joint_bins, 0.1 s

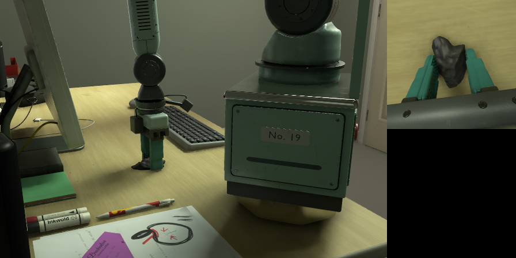R joints 4 54 -3 129 -33 -5 -21, 333 -67 754, 0 0 -100, -76 65 0, 41. Camera -102 788 1121, 34 -89 -29, -93 -36 0

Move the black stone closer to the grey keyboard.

128 127 128 128 128 128 128 100
